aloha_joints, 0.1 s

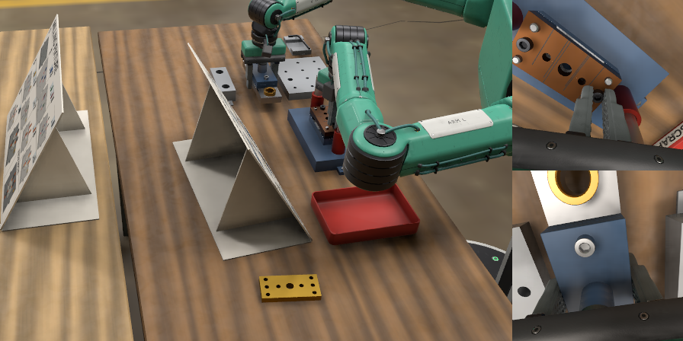R joints 91 26 -95 76 -88 85 -64, 701 -142 28, 0 0 -100, 92 39 0, 56. L joints 89 35 -83 117 91 -96 133, 489 100 89, 1 0 -100, -78 63 -1, 12. Torso joints 524. Camera 508 1461 958, 9 -79 -61, -99 -16 5
[1.554, 0.607, -1.449, 2.039, 1.596, -1.674, 2.320, 0.11, 1.590, 0.459, -1.662, 1.322, -1.540, 1.486, -1.114, 0.51, 0.524]

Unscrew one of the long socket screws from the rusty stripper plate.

[1.568, 0.609, -1.467, 2.041, 1.603, -1.662, 2.491, 0.00, 1.599, 0.461, -1.657, 1.327, -1.535, 1.495, -1.111, 0.42, 0.524]
